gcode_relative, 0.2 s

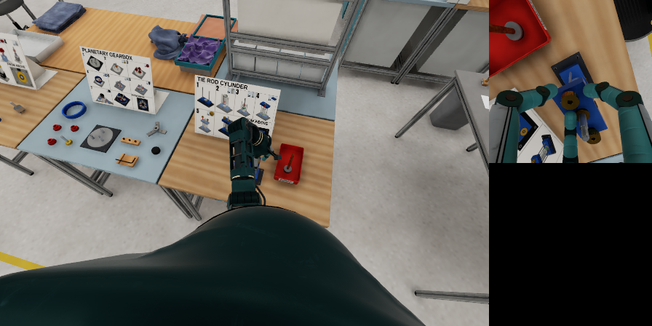R 545 56 959, 0 -1 -100, -50 87 -1, 42, tips 0 -29 152, 25 15 152, -26 15 152. Base. Camera 94 14 1720, 49 11 -87, 21 -98 0

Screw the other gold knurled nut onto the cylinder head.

G91 G1 X0.7 Y0.3 Z-1.3 A0.0 B-0.4 C2.6 S41.7
